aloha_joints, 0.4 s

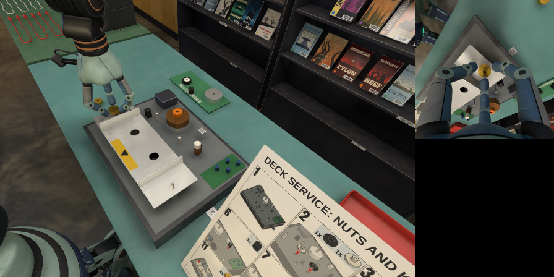R joints -32 -3 125 -8 49 27, 279 176 916, 0 0 -100, 98 18 0, 31, tips 0 -24 147, 21 12 147, -20 12 147. Torso joints 155. Base. Camera 138 -286 1295, 49 45 -75, 72 -69 6
[-0.565, -0.058, 2.186, -0.139, 0.855, 0.472, 0.22, 0.000, -0.024, 0.147, 0.021, 0.012, 0.147, -0.020, 0.012, 0.147, 0.155, 0.000, 0.000, 0.000]

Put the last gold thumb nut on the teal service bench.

[-0.564, -0.052, 2.192, -0.140, 0.841, 0.469, 0.18, 0.000, -0.019, 0.147, 0.017, 0.009, 0.147, -0.016, 0.010, 0.147, 0.155, 0.000, 0.000, 0.000]
